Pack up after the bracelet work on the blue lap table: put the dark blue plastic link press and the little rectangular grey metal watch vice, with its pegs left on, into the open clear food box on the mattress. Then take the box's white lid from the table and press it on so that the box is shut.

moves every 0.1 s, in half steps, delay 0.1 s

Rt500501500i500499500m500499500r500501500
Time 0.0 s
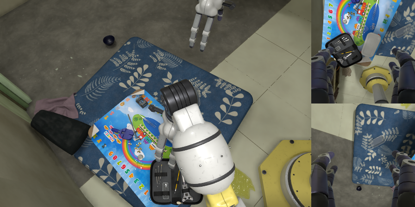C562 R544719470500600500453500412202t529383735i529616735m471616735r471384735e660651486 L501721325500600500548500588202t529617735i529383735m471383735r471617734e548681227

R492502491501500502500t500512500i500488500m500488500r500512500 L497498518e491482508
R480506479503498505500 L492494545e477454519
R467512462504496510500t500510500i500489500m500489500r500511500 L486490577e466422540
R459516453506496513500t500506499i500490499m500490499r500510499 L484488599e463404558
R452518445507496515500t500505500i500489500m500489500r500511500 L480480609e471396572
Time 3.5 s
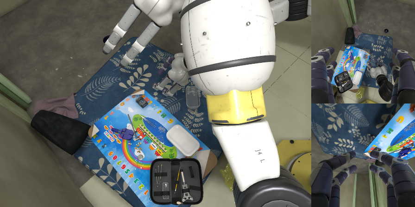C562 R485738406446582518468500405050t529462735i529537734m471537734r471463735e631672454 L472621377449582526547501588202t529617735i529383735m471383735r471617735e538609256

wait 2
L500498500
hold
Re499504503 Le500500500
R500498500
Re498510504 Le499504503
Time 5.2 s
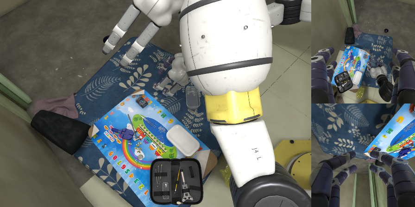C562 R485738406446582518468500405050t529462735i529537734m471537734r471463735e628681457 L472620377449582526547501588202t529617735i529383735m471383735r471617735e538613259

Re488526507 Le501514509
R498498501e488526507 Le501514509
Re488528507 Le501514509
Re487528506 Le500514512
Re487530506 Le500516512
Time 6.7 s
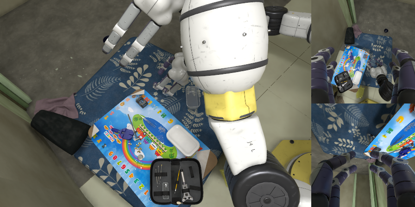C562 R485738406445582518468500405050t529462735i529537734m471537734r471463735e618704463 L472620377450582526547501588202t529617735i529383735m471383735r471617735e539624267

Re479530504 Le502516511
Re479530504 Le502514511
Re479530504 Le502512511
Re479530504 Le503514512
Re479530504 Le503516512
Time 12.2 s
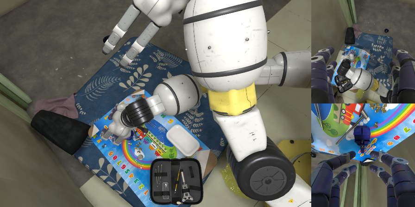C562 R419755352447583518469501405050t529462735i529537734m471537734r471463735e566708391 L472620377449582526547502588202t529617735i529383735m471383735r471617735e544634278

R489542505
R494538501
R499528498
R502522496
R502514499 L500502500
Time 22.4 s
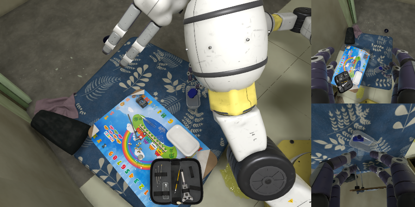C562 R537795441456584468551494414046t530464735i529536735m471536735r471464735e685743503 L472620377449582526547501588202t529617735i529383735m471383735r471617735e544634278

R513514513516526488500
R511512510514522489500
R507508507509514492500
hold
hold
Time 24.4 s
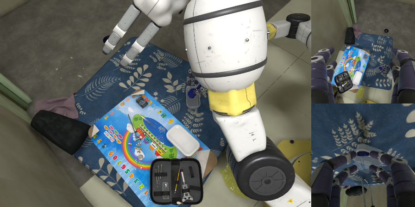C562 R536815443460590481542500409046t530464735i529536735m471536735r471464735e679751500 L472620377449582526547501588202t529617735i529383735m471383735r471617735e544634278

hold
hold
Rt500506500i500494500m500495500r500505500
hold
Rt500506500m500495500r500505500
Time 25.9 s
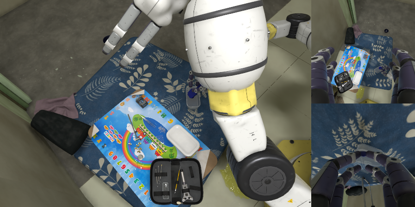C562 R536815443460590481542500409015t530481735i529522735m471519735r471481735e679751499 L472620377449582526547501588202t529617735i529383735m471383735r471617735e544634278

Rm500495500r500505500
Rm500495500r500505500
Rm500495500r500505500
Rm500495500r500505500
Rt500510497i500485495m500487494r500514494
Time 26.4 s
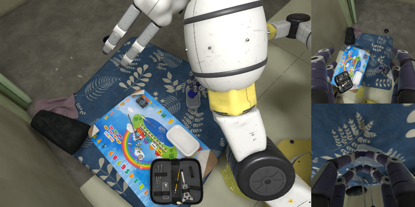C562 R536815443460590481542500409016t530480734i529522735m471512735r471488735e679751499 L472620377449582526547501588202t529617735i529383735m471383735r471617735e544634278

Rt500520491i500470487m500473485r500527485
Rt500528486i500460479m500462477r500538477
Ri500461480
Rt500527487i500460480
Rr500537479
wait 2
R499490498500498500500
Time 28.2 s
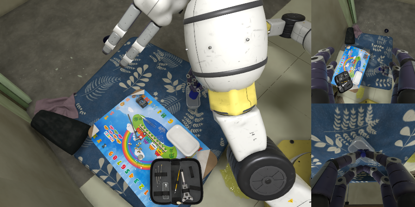C562 R535807438472589465578500437011t530483734i529519734m471510733r471491733e671749499 L472620377449582526547502588202t529617735i529383735m471383735r471617735e544634278

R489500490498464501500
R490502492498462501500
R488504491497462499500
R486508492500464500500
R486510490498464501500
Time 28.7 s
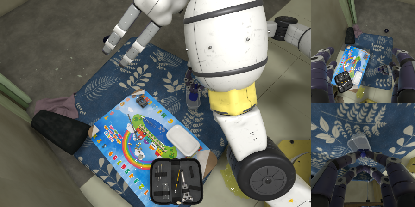C562 R532807436485588455595499467011t530483734i529519734m471510733r471491733e660751496 L472620377449582526547502588202t529617735i529383735m471383735r471617735e544634278

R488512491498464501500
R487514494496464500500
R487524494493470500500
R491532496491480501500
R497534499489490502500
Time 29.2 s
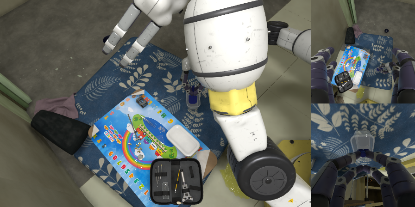C562 R530813433500585447600499499011t530483734i529519734m471510733r471491733e646754489 L472620377449582526547502588202t529617735i529383735m471383735r471617735e544634278

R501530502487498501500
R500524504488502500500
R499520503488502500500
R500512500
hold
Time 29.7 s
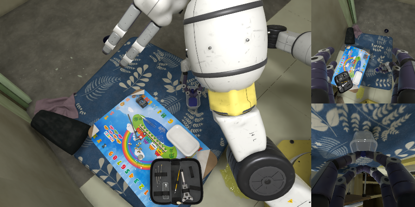C562 R530818433501579438600500501011t529483734i529519734m471510733r471491733e647758487 L472620377449582526547501588202t529617735i529383735m471383735r471617735e544635277

hold
hold
Rt500520491i500470486m500472485r500528485
Rt500507497i500489496m500490496r500510496
Rt500499500i500501500m500501500r500499500
Rt500497500i500503500m500503500r500497500
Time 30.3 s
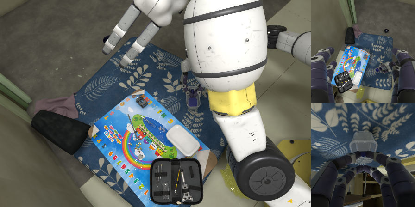C562 R530818433500579439600500500012t529482734i529520734m471510734r471490734e647758488 L472620377449582526547501588202t529617735i529383735m471383735r471617735e544635278

Rt500496500i500505500m500504500r500496500
Rt500492500i500507500m500512500r500488500
Rr500488500
Rt500498501i500501501m500510501r500490501
hold
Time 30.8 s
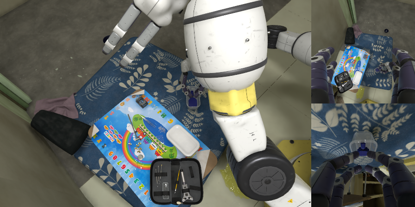C562 R530818433500579439600500500029t529473734i529527734m471522734r471478734e647757488 L472620377449582526547501588202t529617735i529383735m471383735r471617735e544634278

Ri500498500
Rr500499500
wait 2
R500492500
R500480500
R500462500
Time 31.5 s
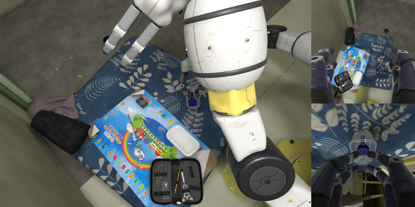C562 R530816433500579439600500500025t529475735i529525734m471525734r471475734e647757488 L472620377449582526547501588202t529617735i529383735m471383735r471617735e544634278

R500448500
R500436500
R499434498
R499438498
R499450498
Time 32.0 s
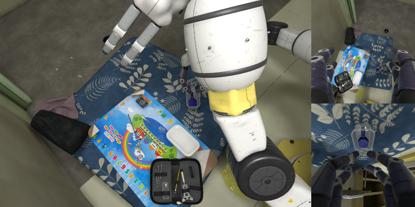C562 R530801433499579439600500500025t529475735i529525734m471525734r471475734e646751490 L472620377449582526547501588202t529617735i529383735m471383735r471617735e544634278

R500472500
hold
R500500500
hold
hold
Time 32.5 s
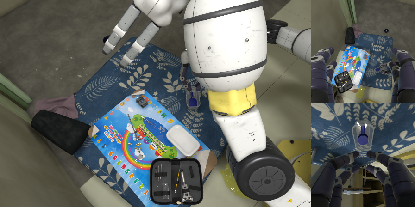C562 R530797433500579439600500500025t529475735i529525734m471525734r471475734e645750491 L472621377449582526547501588202t529617735i529383735m471383735r471617735e544635278

hold
Rt500495502i500504502m500505502r500495502
Rt500474507i500526507m500527507r500473507
Rt500445507i500559507m500559507r500441507
Rt500428501i500576500m500576500r500424500
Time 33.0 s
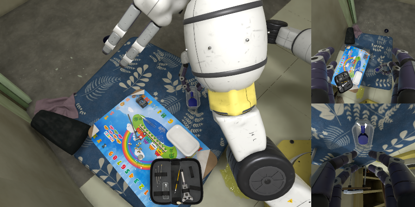C562 R530797433500579439600500500078t529448742i529551742m471551742r471449742e645750490 L472620377449582526547501588202t529617735i529383735m471383735r471617735e544634278

Rt500437493i500564493m500564493r500436493
Rt500463492i500539492m500539492r500462492
Rt500484495
Rt500494498i500506498r500494498
hold
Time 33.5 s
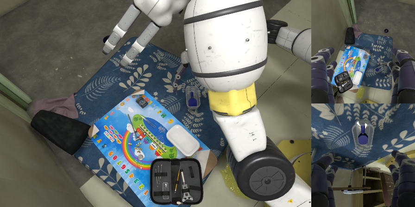C562 R530797433500579439600500500202t529383735i529617735m471617735r471384735e645750490 L472620377449582526547501588202t529617735i529383735m471383735r471617735e544634278

hold
Rt500501500
R492488495503496501500t500515500i500488500m500488499r500512500
R477462489509492504500t500514500
R460434480516486507500t500511500i500488500m500489500r500511500
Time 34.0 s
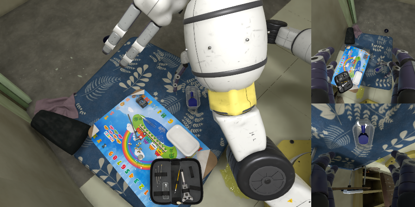C562 R528794433501580440600501503187t529395735i529607735m471606735r471393735e642749490 L472621377449582526547502588202t529617735i529383735m471383735r471617735e544634278

R445414475521482508500t500506500i500489500m500489500r500511500
R438406472524480509500t500505500i500489500m500488500r500511500
R434400470524478509500t500505500i500489500m500489500r500511500
R435400472525478510500t500506500i500489500m500489500r500511500
R438404472525480510500t500507500i500489500m500488500r500511500
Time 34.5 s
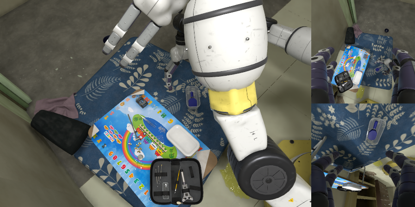C562 R513771427504590457598506521162t529403735i529591735m471591735r471409735e619733482 L472620377449582525547502588202t529617735i529383735m471383735r471617735e545634278

R434410470527480509500t500508500i500489500m500488500r500511500
R427420465528478511500t500508500i500489500m500488500r500511500
R417432457528478511500t500509500i500488500m500488500r500512500e418406440
R410446452529476513500t500509500i500488500m500488500r500512500e425384440
R401464453530478514500t500509500i500488500m500488500r500512500e430388433
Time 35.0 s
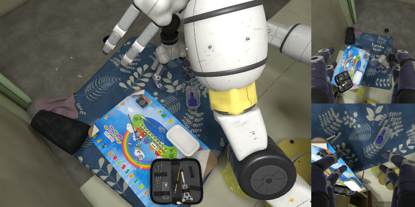C562 R493753419504597478591506542131t529417735i529573735m471572735r471427735e597710467 L472620377449582525547502588202t529617735i529383735m471383735r471617735e545634278

R396484454528478515500t500509500i500488500m500488500r500512500
R396506454526480515500t500510500i500488500m500488500r500512500
R396520454524480516500t500510500i500488500m500488500r500512500
R394522455525480518500t500510500i500488500m500488500r500512500 L500500500
R393520456528480518500t500511499i500488496m500488494r500512496 L502496499
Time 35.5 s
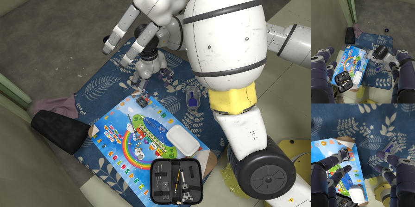C562 R467754408498600498580503560098t529432735i529556735m471555735r471444735e579696440 L472621377449582525547502588202t529617735i529383735m471383735r471617735e545634278

R402518459527482516500t500512500i500488489m500488487r500512489
R413516462522484517500t500512500i500489484m500490485r500511484
R439510477517490516500t500512500i500495490r500505490
R469504491t500512491i500496490m500496491r500504490
R488500500505498509500t500512484i500498494m500498494r500503494
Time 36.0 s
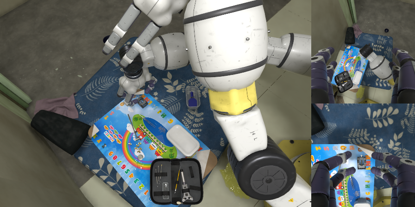C562 R449757402491599512572498569063t529452733i529540719m471539718r471459719e570692417 L472620377449582526547502588202t529617735i529383735m471383735r471617735e544634278

Rt500509485i500498495r500502495
Rt500504491
Rt500502494
Rt500502501i500497499m500498499r500503499
Rt500503503i500492497m500492497r500508497
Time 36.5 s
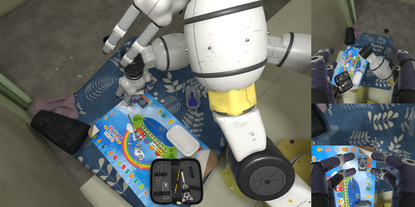C562 R448757402489599513572499570051t529461716i529538714m471538714r471462714e571692420 L472620377449582526547501588202t529617735i529383735m471383735r471617735e544635278

Rt500500499i500501500m500501500r500500499
R499514498500502500500t500499496i500503501m500502501
R497540495t500499495r500495501
R495560496500502500500
R496564498m500501500r500499501
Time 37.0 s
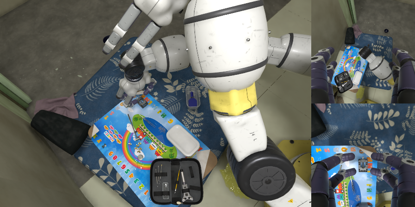C562 R448762401489599513572499569051t529462714i529538714m471537713r471462713e570694419 L472620377449582526547501588202t529617735i529383735m471383735r471617735e544634278

R497548499
R500530500
R501520502t500500499
hold
Rt500500501
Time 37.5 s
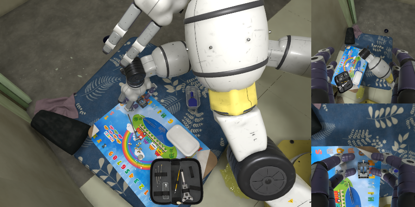C562 R448772401489599513573499569051t529462713i529538714m471538713r471462713e571700420 L472621377449582526547501588202t529617735i529383735m471383735r471617735e544635278

Rt500500501
hold
Rt500513497i500488497m500488497r500512497
hold
Rt500514497
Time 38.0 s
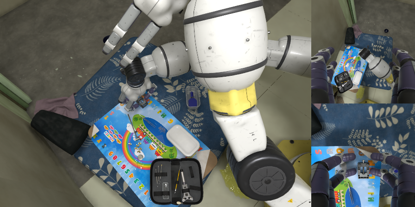C562 R448772401489599513573500569033t529472711i529530712m471532712r471468712e571700420 L472620377449582526547501588202t529617735i529383735m471383735r471617735e544635278

Rt500508499i500493499m500499499r500501499
Ri500494500
Rt500498500
Rt500499500i500496500m500499499
Rt500498500i500497499m500496498r500504498
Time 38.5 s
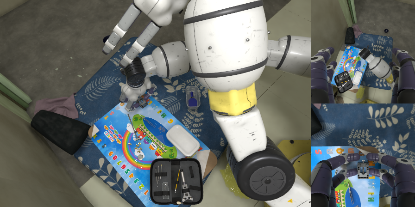C562 R448772401489599513573500569019t529478710i529522711m471532712r471468712e571700420 L472620377449582526547501588202t529617735i529383735m471383735r471617735e544634278

Rt500505497i500490494m500487494r500513494
Rt500510493i500482489m500478489r500522489
Rt500512493i500482489m500477489r500523489
Rt500506496i500490494m500479490r500521490
Rt500503499i500496498
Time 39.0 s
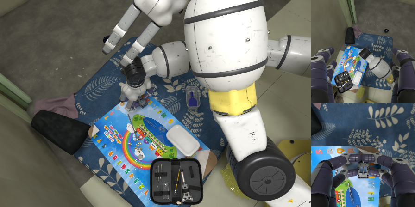C562 R448772401489599513573500569000t529486705i529507702m471530710r471470710e571700420 L472620377449582526547501588202t529617735i529383735m471383735r471617735e544635278

Ri500495498m500478489r500522489
Rt500503499m500477489r500523489
Rt500504498i500494497
Ri500493496m500476488r500524488
Rt500503498i500494497m500477489r500523489
Ri500495498m500478490r500522490
Rt500502499i500496498m500479490r500521490
hold
Rt500502499i500497498m500480491r500520491
hold
Rt500502499
Rr500519491
Rt500501499i500497499m500481491
hold
hold
Rt500502499i500497498m500480491r500520491
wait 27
R500498500
R500488500
R500462500
R500436500
